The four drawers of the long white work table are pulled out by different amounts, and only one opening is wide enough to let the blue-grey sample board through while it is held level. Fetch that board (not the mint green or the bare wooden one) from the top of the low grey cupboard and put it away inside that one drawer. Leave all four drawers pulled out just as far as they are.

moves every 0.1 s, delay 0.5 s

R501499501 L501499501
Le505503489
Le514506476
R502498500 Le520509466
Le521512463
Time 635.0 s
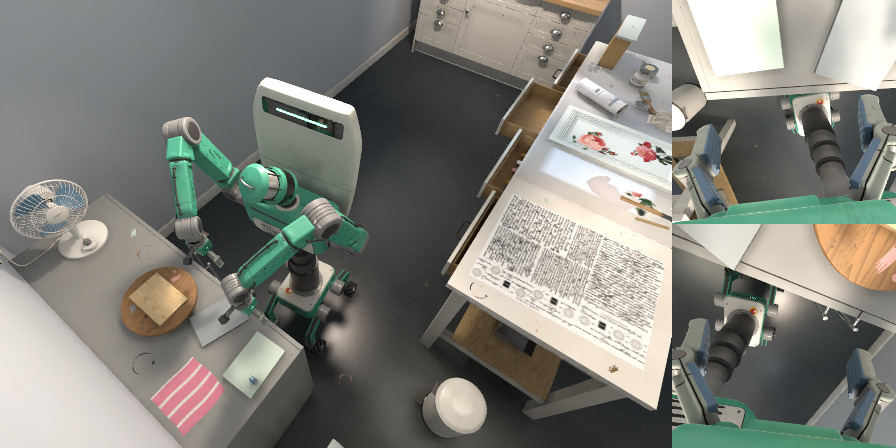C555 R375808422500600500411500546116e365715497 L424807365501600500412501547116e490721409

Le519515463
Le518519463
Le516522464
Le514524464
R501499499500499500460 L502499501500500500460e512525467
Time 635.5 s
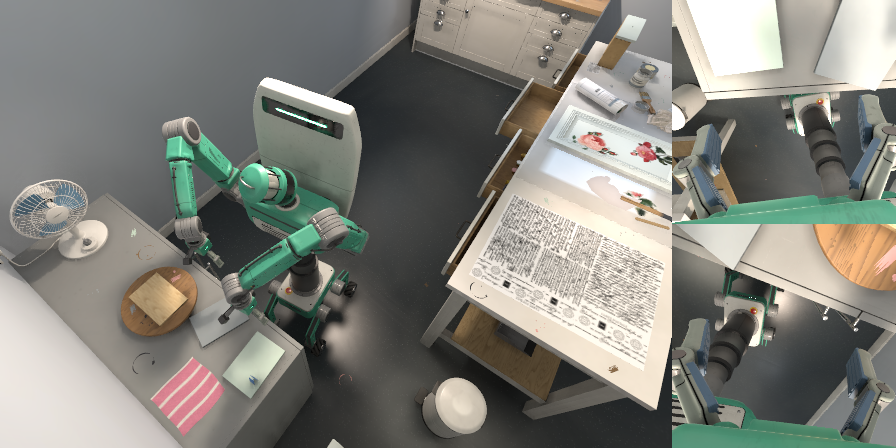C555 R374808422500600500411500546116e364715497 L424807366501600500412501547116e495723402

R496501491500496499460e482508488 L502501504500496501460e509517479
R489504481500492498460e469515479 L502504509500491502460
R483507470500487497500 L500507514500486503500
R481510463500483496462 L498509518500484504500
R483511460500482496500 L496511519500482505461
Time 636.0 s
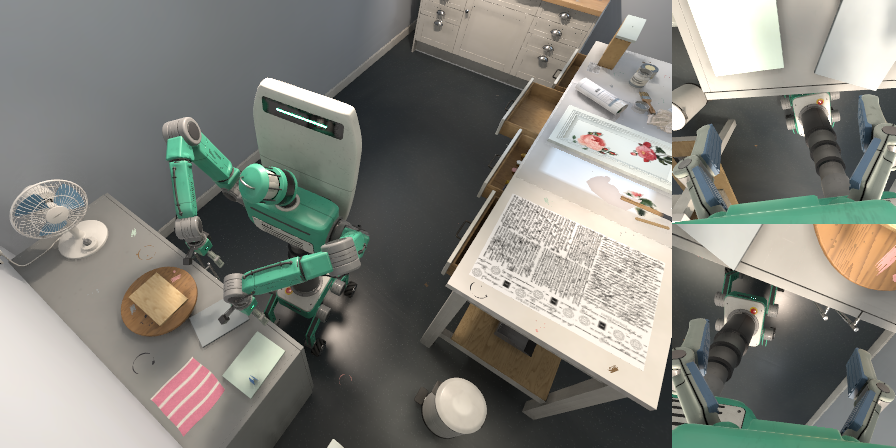C555 R375808422500600500411500546116e364715497 L424807366501600500412501547116e504732384

R486511460500482496500 L494511519500482505500
R490510461499482496500 L491511518500482504500e490494509
R491510462499483496500 L489512517500483504500
R494511464499483496500 L486513516500483504500
R497513467500483497500 L485513515500484505500
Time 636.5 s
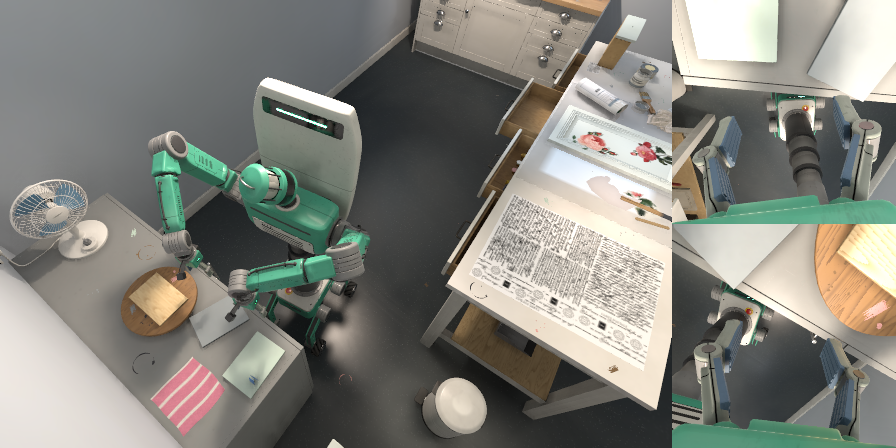C555 R368812408505600502404505527075e353722486 L423810371496600499404496528076e508734381

R500513470499484497500 L484513513499484504500e481500507
R503514471499484497500 L483514511499484504500
R505515474499485496500 L482515509500485504500
R506516478500485496500 L482515507500486504500
R506516481500486497500 L483516507500486504500
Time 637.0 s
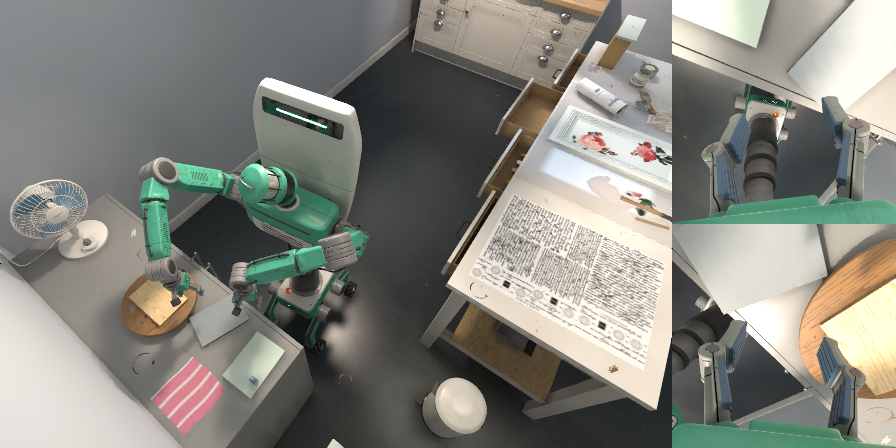C555 R363818388512599505401512496069e345735467 L417818380489599496401489496070e502730387

R507517482499487497500 L484517506500486504500
R508517485499488497500 L484517504500487504500e476506508
R508517488500488497500 L485516503500488504500
R509516490500489498500 L487516503499490503500
R508514493500491499500 L490514502499491502500
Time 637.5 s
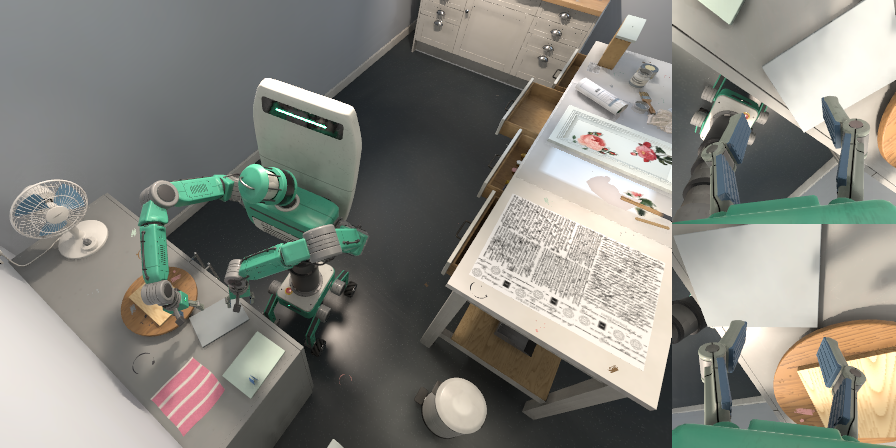C555 R364826374517598509407519468069e344748452 L407826384484598492406483469070e491729393

R507510496499494499500 L493511502500493502500
R505507498499496499500 L496508502500496502500
R503504499500497499500 L498504501500498501500
hold
hold
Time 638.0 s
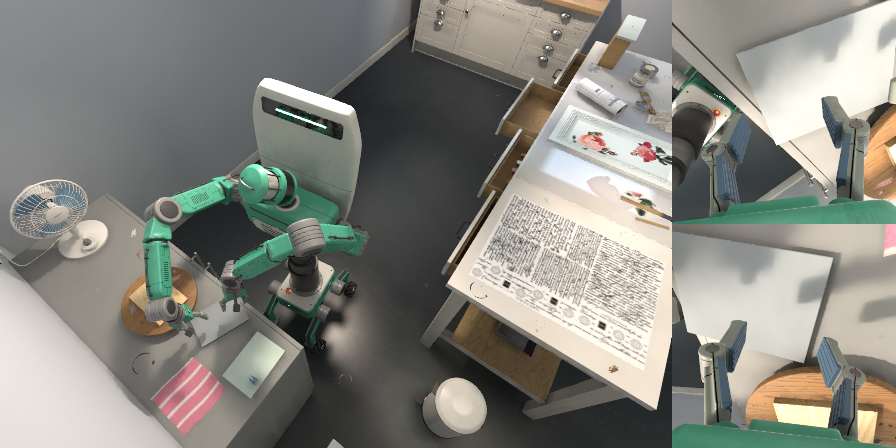C555 R367836367519597513417523449069e346759442 L399835386481597488416478450070e478731400

R502498501
hold
hold
R502498501 L502498500
R502497501 L503497501
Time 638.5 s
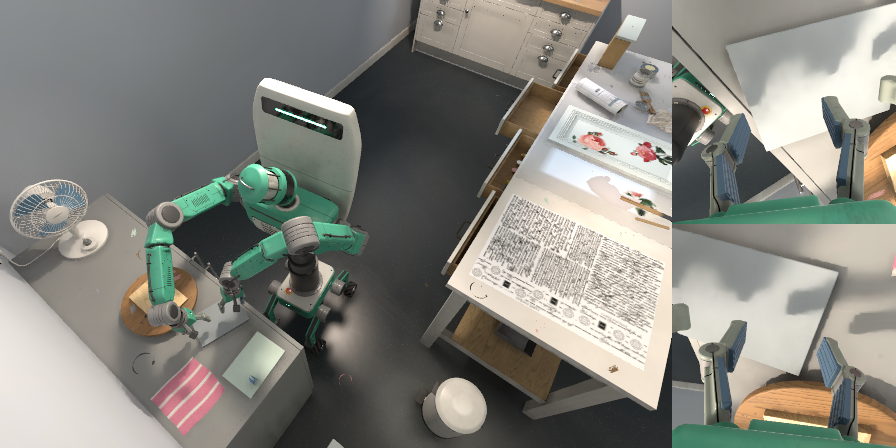C555 R369839366520597514421525445070e347762439 L397839386481597487420477445070e474732402

hold
R502497501
hold
hold
R501507502 L501507501
R500515503499500501500 L500514501500499501500e490509496
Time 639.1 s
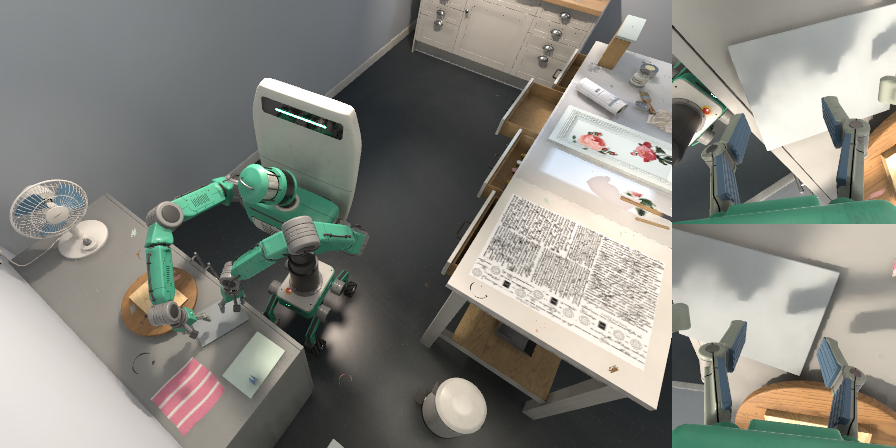C555 R369839366520597514420525445070e347762439 L397838386481597487420477445070e474732402

R500520503 L500519501
R500518501 L501518501
R501513501 L502514502
R501507501 L502508501
R502502502 L500502500
R503500502 L499500499
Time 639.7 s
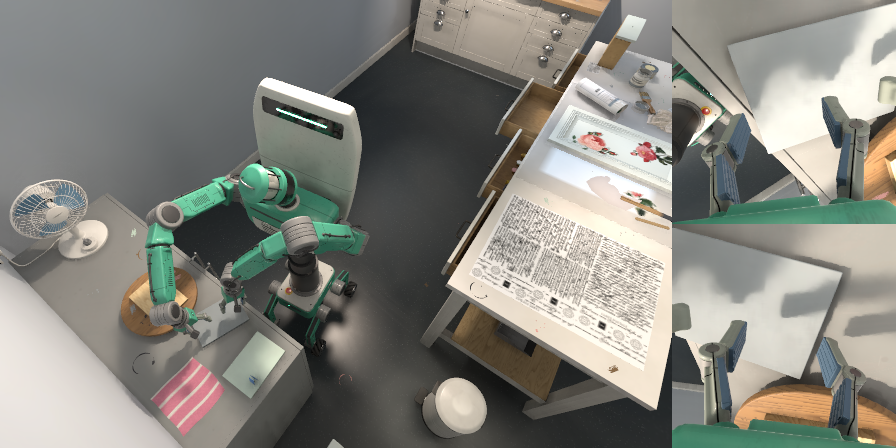C555 R369842366520597514420524444070e346763439 L397841386480597487420476445070e472733402

R505498503 L497499498
R507498504 L496499498
R508498505 L495498497
R510498506 L494498495
R512498506 L497497495
